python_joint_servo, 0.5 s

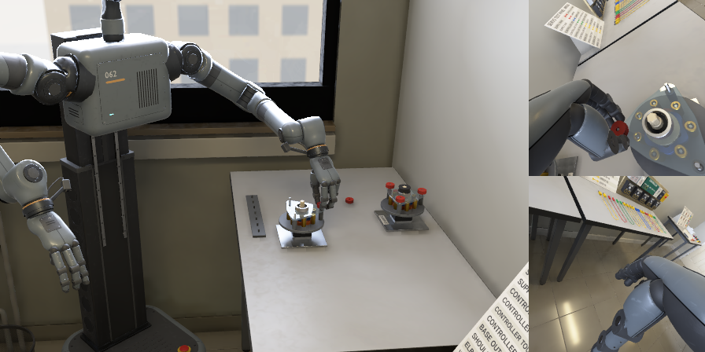R joints -10 117 -38 124 6 -14 103, 443 -405 158, 0 0 -100, 100 0 0, 96, tips 17 -13 122, 29 106 123, 6 107 125, -18 107 121. L joints 5 57 -18 108 50 -53 9, 557 341 113, -1 0 -100, -95 32 1, 19, tips 17 -28 123, 25 -64 125, 6 -64 124, -13 -41 58. Torso joints 739. Base. Camera 1541 -894 883, -64 65 -40, 71 71 1
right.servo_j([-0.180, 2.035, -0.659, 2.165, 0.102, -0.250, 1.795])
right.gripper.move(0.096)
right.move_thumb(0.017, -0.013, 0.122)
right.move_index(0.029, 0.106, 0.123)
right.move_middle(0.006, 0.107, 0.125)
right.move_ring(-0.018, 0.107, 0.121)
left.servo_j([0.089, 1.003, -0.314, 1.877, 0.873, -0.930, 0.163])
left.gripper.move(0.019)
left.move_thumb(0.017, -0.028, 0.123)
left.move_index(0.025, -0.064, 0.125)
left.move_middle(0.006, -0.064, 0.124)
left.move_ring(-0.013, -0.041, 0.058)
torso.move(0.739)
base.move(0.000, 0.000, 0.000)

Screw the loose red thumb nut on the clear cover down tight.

right.servo_j([-0.182, 2.031, -0.657, 2.165, 0.102, -0.253, 1.792])
right.move_index(0.029, 0.106, 0.124)
left.servo_j([0.425, 1.003, -0.386, 1.458, 1.661, -1.312, -1.158])
left.gripper.move(0.005)
left.move_thumb(0.018, -0.040, 0.120)
left.move_index(0.024, -0.056, 0.123)
left.move_middle(0.006, -0.059, 0.122)
left.move_ring(-0.013, -0.042, 0.056)
torso.move(0.740)
base.move(0.000, 0.000, -0.001)
